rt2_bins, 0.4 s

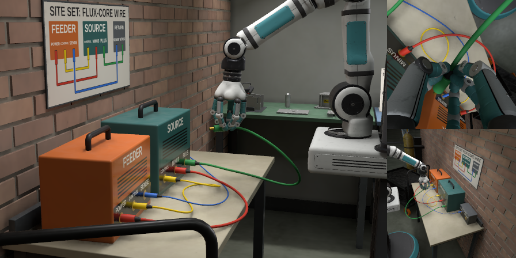R 436 72 1024, 7 4 -100, -13 99 3, 8, tips 0 -16 146, 13 0 144, 3 4 140, -3 14 145, -16 -14 142. Base. Camera 58 1760 1359, 27 -94 -20, -96 -28 1

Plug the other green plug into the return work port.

0 135 50 124 130 125 70 219 128 128 128 128 128 128 128 128 128 128 128 128 128 128 128 128 128 128
